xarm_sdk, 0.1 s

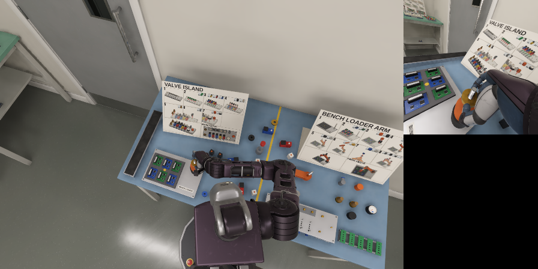R 373 99 938, -7 40 -91, 98 19 0, 19, tips 14 17 91, 14 60 92, 5 37 56, -8 34 50, -18 34 46. Base. Camera 7 44 2076, 41 1 -91, -5 -100 -3
arm.set_servo_cartesian([372.6, 99.1, 937.6, 179.8, -24.1, 100.8])
arm.set_gripper_position(205)
arm.move_thumb(13.9, 16.5, 90.5)
arm.move_index(14.3, 60.0, 91.9)
arm.move_middle(5.2, 37.1, 55.9)
arm.move_ring(-7.9, 34.4, 50.3)
arm.move_little(-17.5, 33.5, 45.7)
base.move(0.0, 0.0, 0.0)

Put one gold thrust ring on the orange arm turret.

arm.set_servo_cartesian([372.6, 99.2, 916.2, 179.7, -24.1, 100.8])
arm.set_gripper_position(169)
arm.move_thumb(14.9, 17.5, 90.5)
arm.move_index(14.8, 55.7, 90.8)
arm.move_middle(5.2, 37.1, 56.9)
arm.move_ring(-8.0, 34.4, 50.2)
arm.move_little(-17.3, 34.3, 44.9)
base.move(0.1, 0.1, 0.0)
